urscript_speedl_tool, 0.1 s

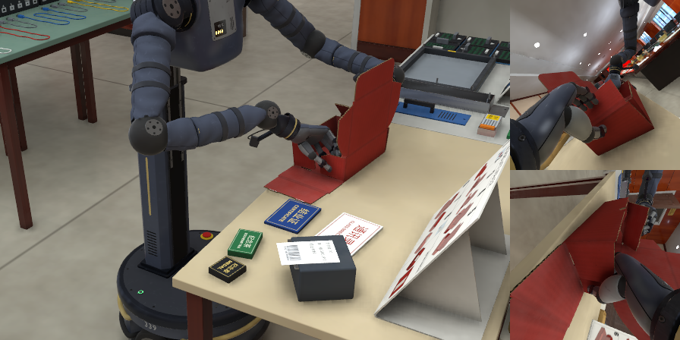R 207 791 1554, 60 66 -44, 57 3 82, 0, tips 16 38 124, 21 50 125, 3 50 123, -13 49 121, -28 49 109. L 320 733 1769, -30 65 -70, 39 75 53, 46, tips 15 -17 124, 21 -78 125, 4 -77 126, -12 -77 122, -27 -79 109. Base. Camera 1624, 1 46 89, 100 -1 0

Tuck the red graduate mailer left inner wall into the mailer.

speedl(in_tool([-0.004, -0.001, -0.002, 0.00, 0.00, 0.00]), a=5) # right
rq_move(255) # right
set_thumb([0.000, 0.000, 0.000]) # right
set_index([0.000, 0.000, 0.000]) # right
set_middle([0.000, 0.000, 0.000]) # right
set_ring([0.000, 0.000, 0.000]) # right
set_little([0.000, 0.000, 0.000]) # right
speedl(in_tool([0.012, -0.013, 0.067, -0.55, 0.02, 0.09]), a=5) # left
rq_move(135) # left
set_thumb([0.000, 0.000, 0.000]) # left
set_index([0.000, 0.000, 0.000]) # left
set_middle([0.000, 0.000, 0.000]) # left
set_ring([0.000, 0.000, 0.000]) # left
set_little([0.000, 0.000, 0.000]) # left
set_base([0.000, 0.000, 0.00])
